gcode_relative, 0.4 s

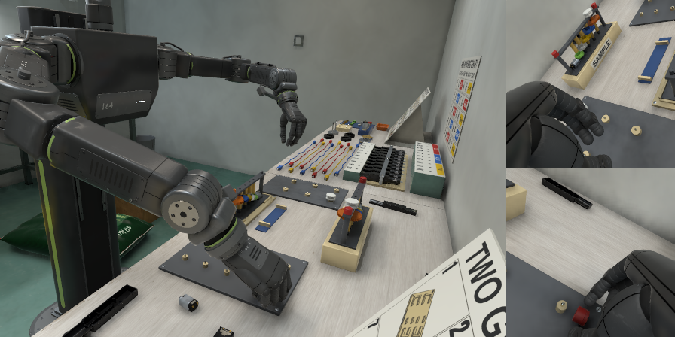R 682 -268 21, -1 31 -95, 100 2 0, 14, tips 12 21 104, 13 58 105, 5 37 62, -9 34 55, -18 33 50. L 517 242 139, -8 -11 -99, -84 54 0, 18, tips 13 -24 104, 20 -55 106, 5 -55 105, -8 -34 55, -18 -33 50. Base. Camera 829 -677 377, -39 86 -33, 90 43 6

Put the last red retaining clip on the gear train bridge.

T1 G91 G1 X-0.6 Y0.3 Z-1.5 A0.0 B0.0 C0.0 S14.7
T1 M100 (thumb) 0.4 2.0 -0.2
T1 M100 (index) 0.0 -2.1 0.0
